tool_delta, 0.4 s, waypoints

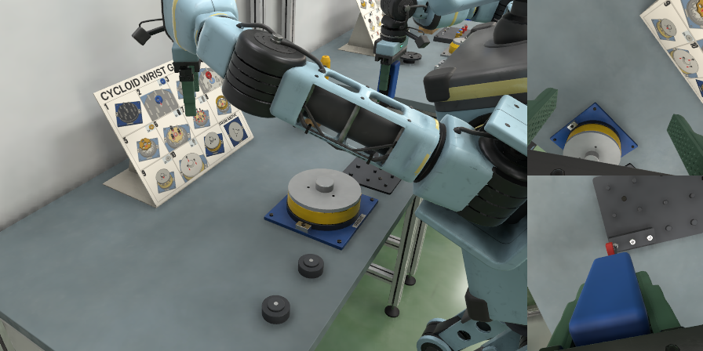R 336 491 1227, 0 100 1, -55 1 -83, 42. L -145 386 890, 0 100 0, -7 0 100, 110. Base. Camera 688, 0 54 84, 100 0 0

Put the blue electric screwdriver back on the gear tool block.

R500501496500500500490 L500500501 B500500500
